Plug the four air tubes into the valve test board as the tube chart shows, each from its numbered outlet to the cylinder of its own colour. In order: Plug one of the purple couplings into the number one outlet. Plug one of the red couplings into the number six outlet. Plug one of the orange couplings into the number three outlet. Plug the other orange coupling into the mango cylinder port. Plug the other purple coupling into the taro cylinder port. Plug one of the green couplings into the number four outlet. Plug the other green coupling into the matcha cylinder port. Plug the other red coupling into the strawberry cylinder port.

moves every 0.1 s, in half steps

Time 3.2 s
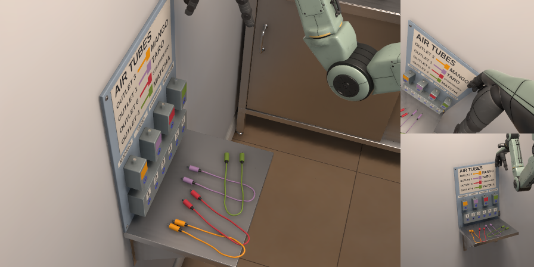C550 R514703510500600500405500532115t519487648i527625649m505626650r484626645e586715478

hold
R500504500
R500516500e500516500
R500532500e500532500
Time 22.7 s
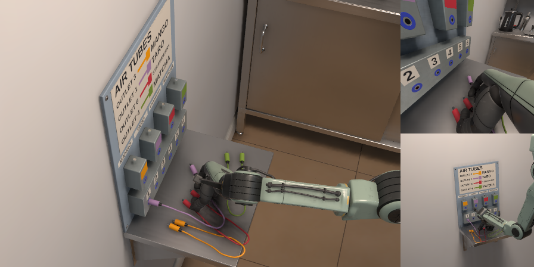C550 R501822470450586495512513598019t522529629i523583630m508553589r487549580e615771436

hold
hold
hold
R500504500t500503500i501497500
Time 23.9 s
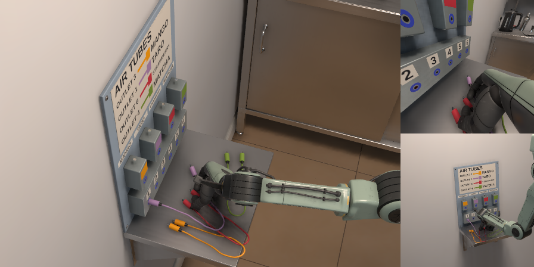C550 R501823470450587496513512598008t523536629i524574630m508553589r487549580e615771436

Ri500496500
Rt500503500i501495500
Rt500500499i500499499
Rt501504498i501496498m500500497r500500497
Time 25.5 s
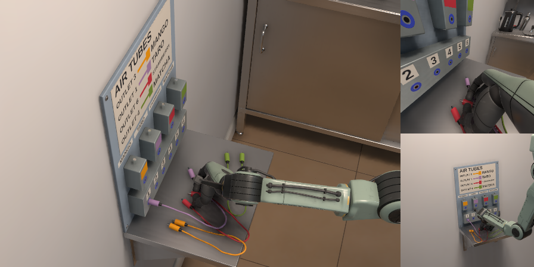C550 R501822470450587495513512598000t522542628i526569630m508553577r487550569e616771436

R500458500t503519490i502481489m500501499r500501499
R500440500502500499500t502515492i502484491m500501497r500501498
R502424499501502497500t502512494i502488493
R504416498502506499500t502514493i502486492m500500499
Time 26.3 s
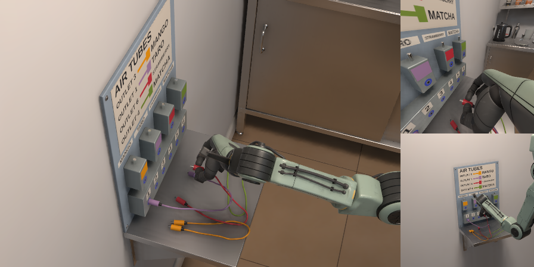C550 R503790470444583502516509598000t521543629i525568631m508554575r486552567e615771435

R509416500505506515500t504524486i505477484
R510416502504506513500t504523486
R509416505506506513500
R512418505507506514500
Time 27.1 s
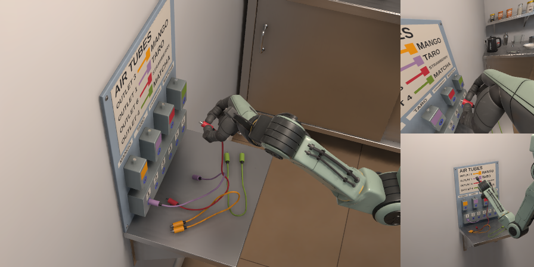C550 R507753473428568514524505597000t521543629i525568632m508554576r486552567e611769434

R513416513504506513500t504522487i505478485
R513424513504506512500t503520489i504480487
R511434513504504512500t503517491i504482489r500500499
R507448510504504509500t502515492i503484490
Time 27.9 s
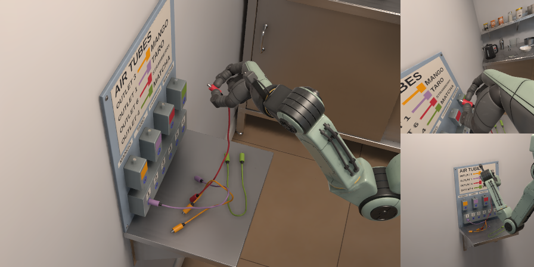C550 R511730477422559520528504596000t521543629i526568632m508554575r486552566e603765434

hold
R500500500500500500500
hold
hold
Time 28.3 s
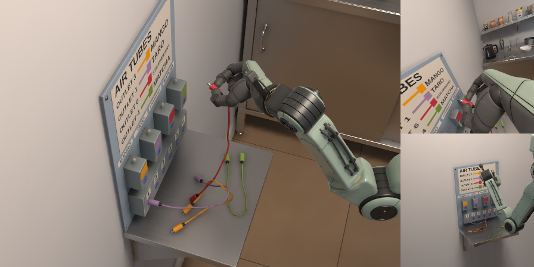C550 R511729477421558521528504596000t521542629i525568632m508554576r486552567e603765434

hold
hold
hold
hold
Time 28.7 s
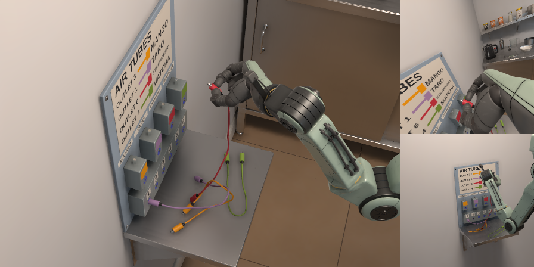C550 R511729477421558521528504596000t521542629i525568631m508554576r486552567e603765434

hold
R500498500
R498490496
R496482493
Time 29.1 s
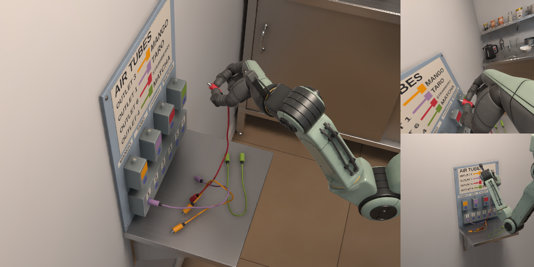C550 R511728477421558521528504596000t521542629i525568631m508554576r486552567e602765434

R491478482
R484478472
R479480466502502499500
R478482464
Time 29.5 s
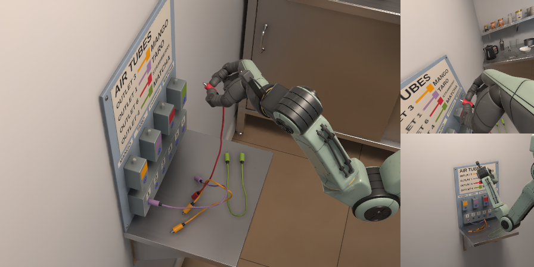C550 R508724471422558521529504596000t521542629i525568631m508554576r486552567e597762431

R480482465
R484482468
R487484473
R490486480
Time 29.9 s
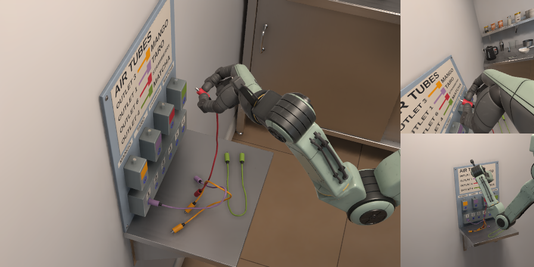C550 R504720465422558522529504596000t521542629i525568631m508554576r486552567e593758427

R495492489
R497496495
hold
hold
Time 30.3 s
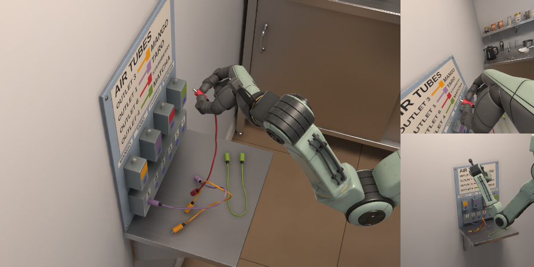C550 R503719463422558522529504596000t522542629i525568631m508554576r486552567e592757426

hold
R504492509502500499500
R512484519
R519478529502502499500
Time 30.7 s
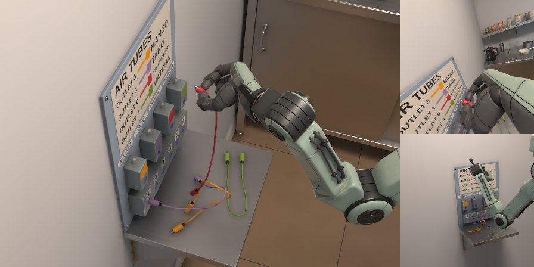C550 R504717464422559522529503596000t522542629i525568632m508554576r486552567e591757427

R525476537504504498500
R528478542505504497500
R528482544506504499500
R530488543506504499500
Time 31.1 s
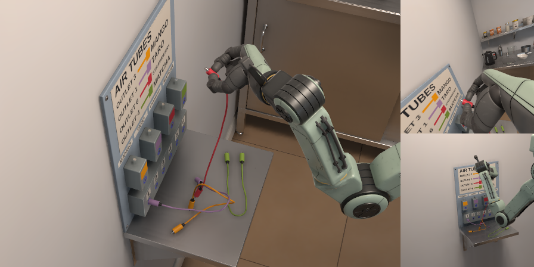C550 R510713473423559526532499595000t522542629i525568632m508554576r486552567e591757431

R531494545505504497500
R531498545504504498500
R530500543504504500500
R527500536506504499500
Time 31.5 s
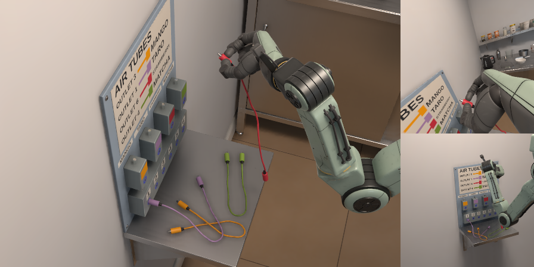C550 R517712484424558530534496594000t522542629i525568632m508554576r486552567e593759435

R520502528
R515500522502502499500
R510500515502502499500
R506502508
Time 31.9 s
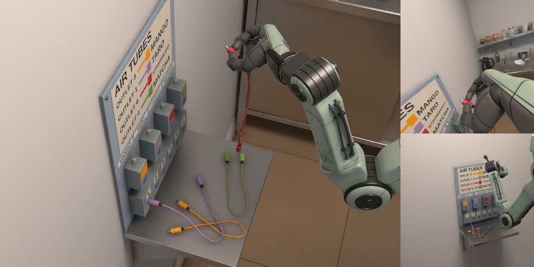C550 R520712488425558532535493593000t522542629i525568632m508554576r486552567e595760438

R504502504
hold
hold
hold
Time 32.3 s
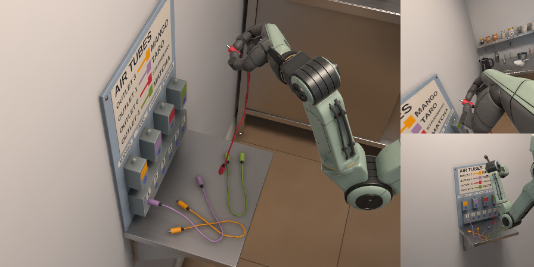C550 R521712489426558533535493593000t522542629i525568632m508554576r486552567e596760438

hold
hold
hold
hold
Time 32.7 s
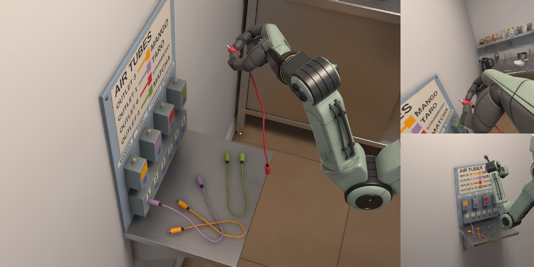C550 R521712489426558533535493593000t522542629i525568632m508554576r486552567e596760438

hold
hold
hold
hold
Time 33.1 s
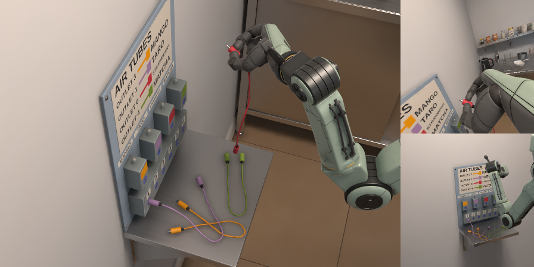C550 R521712489426558533535493593000t522542629i525568632m508554576r486552567e596760438

hold
hold
hold
hold
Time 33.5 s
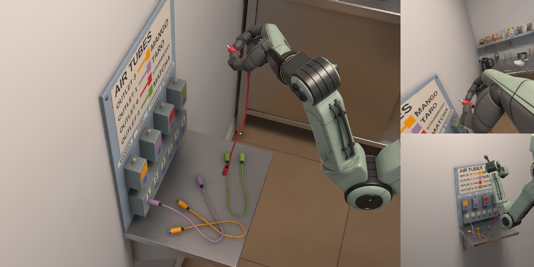C550 R521712489426558533535493593000t522542629i525568632m508554576r486552567e596760438

hold
hold
hold
hold
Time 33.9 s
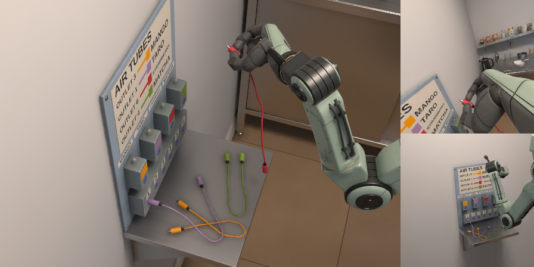C550 R521712489426558533535493593000t522542629i525568632m508554576r486552567e596760438

hold
hold
hold
hold
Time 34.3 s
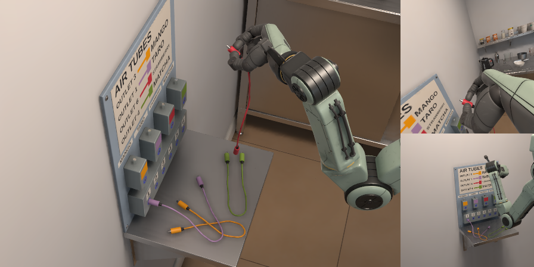C550 R521712489426558533535493593000t522542629i525568632m508554576r486552567e596760438

hold
Rt500512494
hold
hold
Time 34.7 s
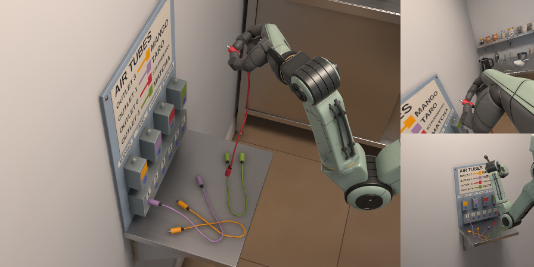C550 R521712489426558533535493593000t521542629i525568632m508554576r486552567e596760438

hold
hold
hold
hold
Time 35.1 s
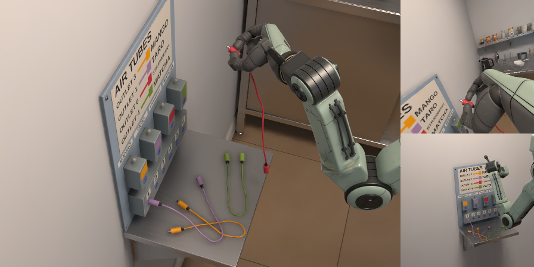C550 R521712489426558533535493593000t521542629i525568632m508554576r486552567e596760438

hold
hold
hold
hold
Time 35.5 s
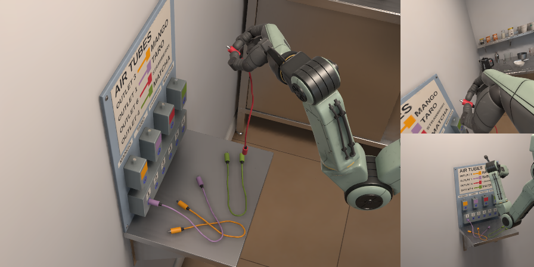C550 R521712489426558533535493593000t521542629i525568632m508554576r486552567e596760438

hold
hold
hold
hold
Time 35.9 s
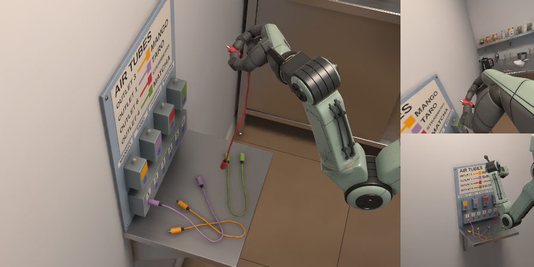C550 R521712489426558533535493593000t521542629i525568632m508554576r486552567e596760438

hold
hold
hold
hold
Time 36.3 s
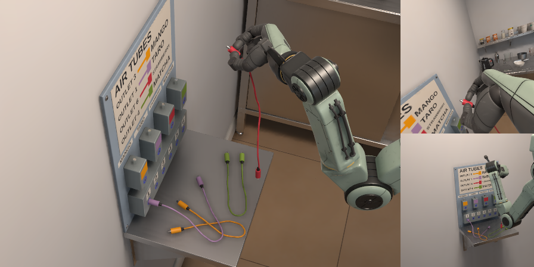C550 R521712489426558533535493593000t521542629i525568632m508554576r486552567e596760438

hold
hold
hold
hold
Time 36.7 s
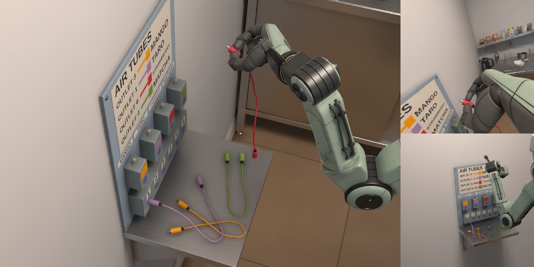C550 R521712489426558533535493593000t521542629i525568632m508554576r486552567e596760438

hold
hold
hold
hold
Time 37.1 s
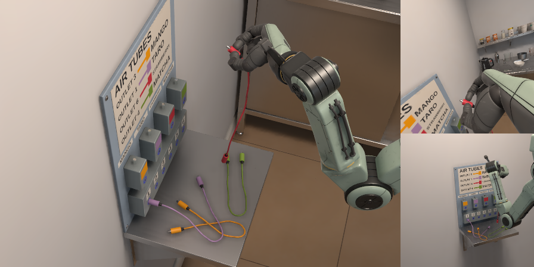C550 R521712489426558533535493593000t521542629i525568632m508554576r486552567e596760438

hold
hold
hold
hold
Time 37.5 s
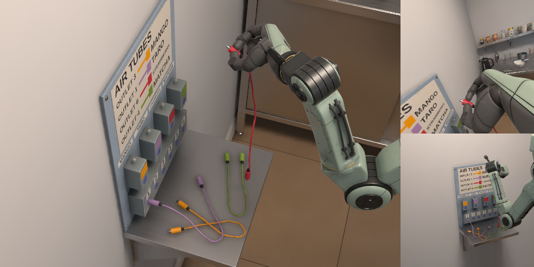C550 R521712489426558533535493593000t521542629i525568632m508554576r486552567e596760438

hold
hold
hold
hold
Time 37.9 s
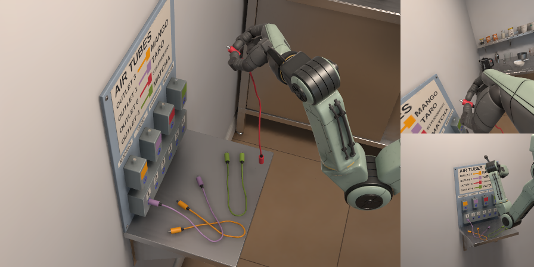C550 R521712489426558533535493593000t521542629i525568632m508554576r486552567e596760438

hold
hold
hold
hold
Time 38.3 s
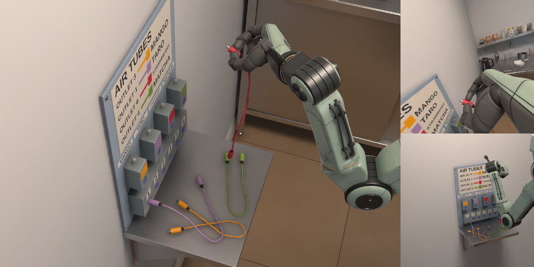C550 R521712489426558533535493593000t521542629i525568632m508554576r486552567e596760438

hold
hold
hold
hold
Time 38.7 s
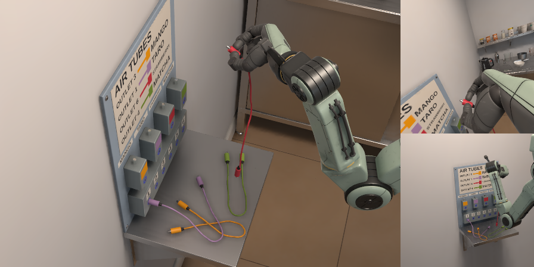C550 R521712489426558533535493593000t521542629i525568632m508554576r486552567e596760438

hold
hold
hold
hold
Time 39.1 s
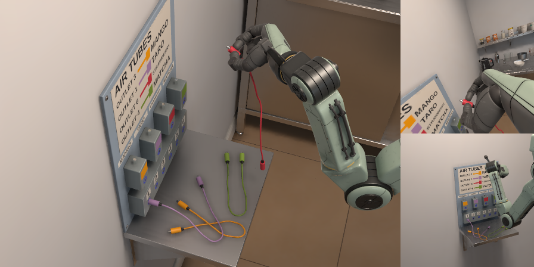C550 R521712489426558533535493593000t521542629i525568632m508554576r486552567e596760438

hold
hold
hold
hold
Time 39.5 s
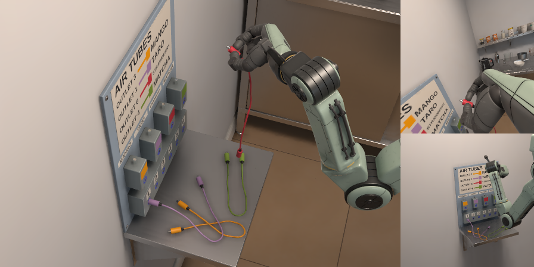C550 R521712489426558533535493593000t521542629i525568632m508554576r486552567e596760438

hold
hold
hold
hold
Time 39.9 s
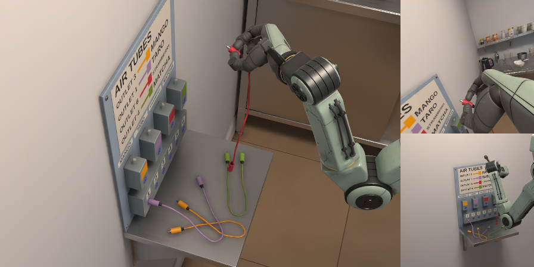C550 R521712489426558533535493593000t521542629i525568632m508554576r486552567e596760438

hold
hold
hold
hold
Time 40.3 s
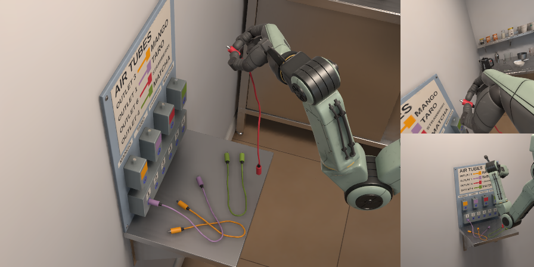C550 R521712489426558533535493593000t521542629i525568632m508554576r486552567e596760438

hold
hold
hold
hold
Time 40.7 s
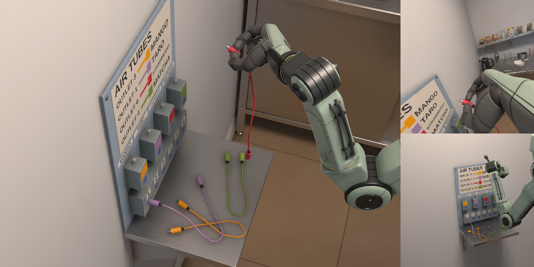C550 R521712489426558533535493593000t521542629i525568632m508554576r486552567e596760438

hold
hold
R502510499
R504522498
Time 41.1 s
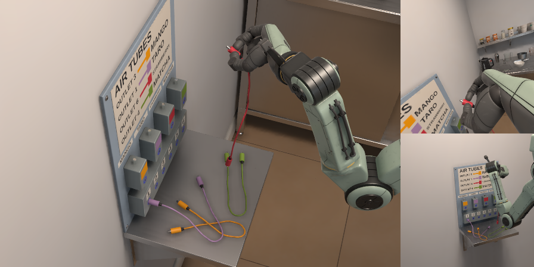C550 R521712489426558533536493593000t521542629i525568632m508554576r486552567e596761438

R505532497498498501500
R505538497495496503500
R505542497494496501500
R505540497496496500500
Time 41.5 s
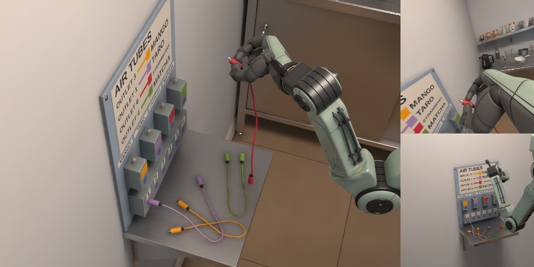C550 R522721488424559529534496594000t521542629i525568632m508554576r486552567e603765438

R505536497496498502500
R505530497496498502500
R504526498496498500500
R504522500
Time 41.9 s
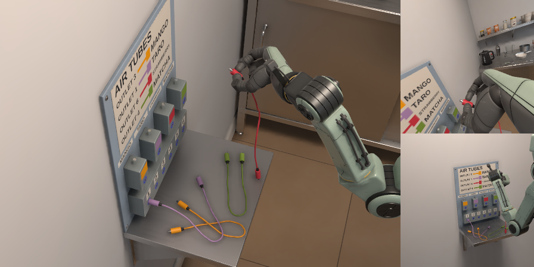C550 R523728488423559527532498595000t521542629i525568632m508554576r486552567e609768438

R503518501497498499500
R502512499
R502506499
R500502500
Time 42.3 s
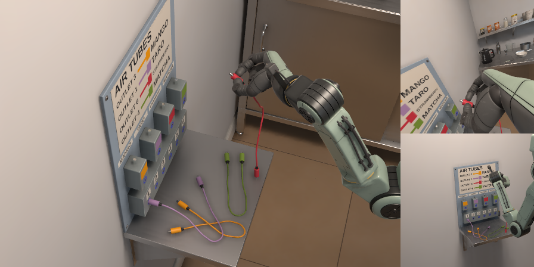C550 R523731488423559525531500595000t521542629i525568632m508554576r486552567e612769438

hold
hold
hold
hold
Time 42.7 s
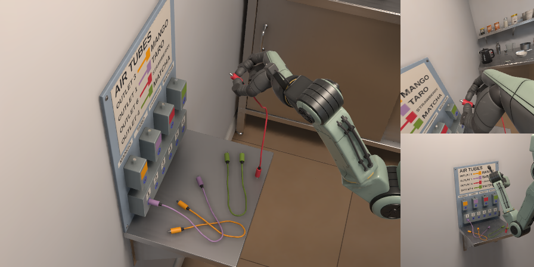C550 R523731488423559525531500595000t521542629i525568632m508554576r486552567e612769438

hold
R503512514499500498500
R505528529497500495500
R507544546488496490500
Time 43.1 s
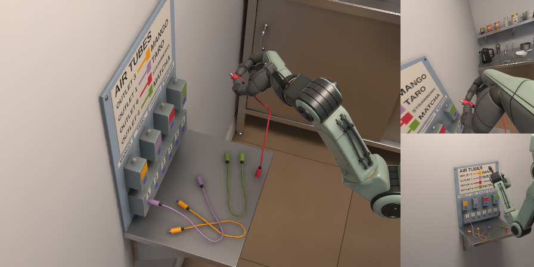C550 R524734491425561525531500595000t521542629i525568632m508554576r486552567e613770439

R507554559479492490500
R509562563473488491500t501513493i502487492
R507568559471488490500t501515492i502485491
R504572549468488489500t502517490i503483489
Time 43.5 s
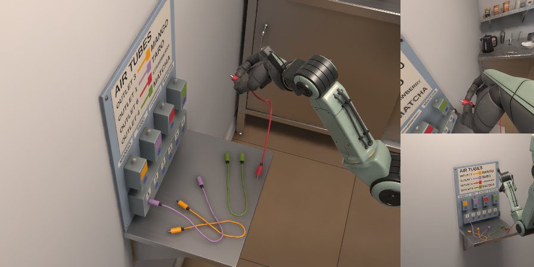C550 R525748503428569506524516596000t521543629i527568632m508554576r486552567e616770448

R503576538468490489500t503519489i502481488
R501582529467490487500t503521487i501480486
R496584520468490489500t505523486i505477484
R491584509467492492500
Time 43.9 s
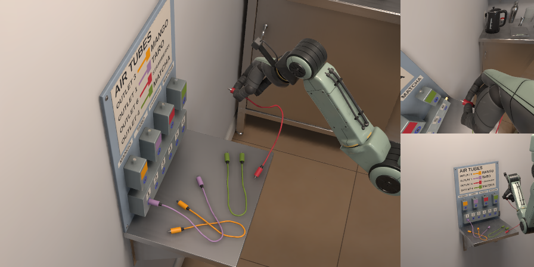C550 R525766509435574483519538591000t520543628i524568632m508554576r486552567e617769455

R486584503467494492500
R476582501469494491500
R469582500471496490500
R462578499470496488500
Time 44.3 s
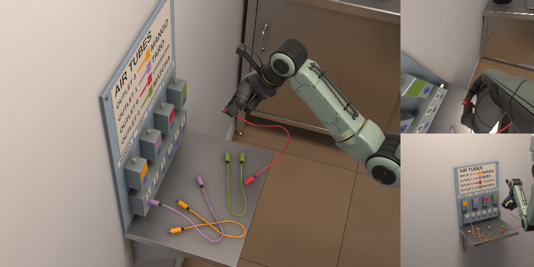C550 R520785508441571462518558579000t520543628i524568632m508554576r486552567e615767460

R453572501470498488500
R450560503473498491500
R450550503476498492500
R453542503479500493500
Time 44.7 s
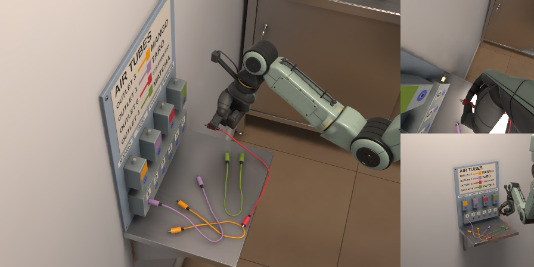C550 R512798507447566447521571567000t520543628i524568632m508554576r486552567e606760468

R453534508480502496500
R453526510482500500500
R462516510487500502500
R475506508492502502500
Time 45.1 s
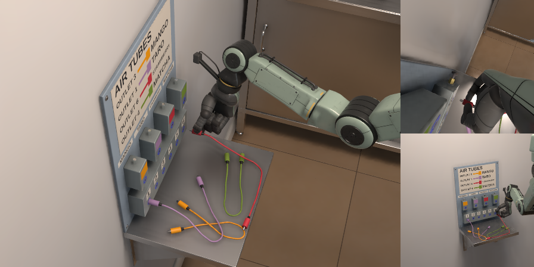C550 R501805509448557436522581554000t520543628i524568632m508554576r486552567e597751475

R487500504
Rt504522487
R497500499t503518490i504481488m500500499r500500499
Rt502514492i503485490m500501498r500501498
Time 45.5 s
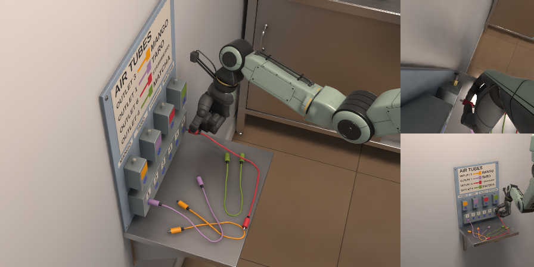C550 R499805509447556436522582553000t520543628i524568632m508554576r486552567e595749476

R500500500t502511495i502488493
Rr499500500
Rm500499501r500499501
hold
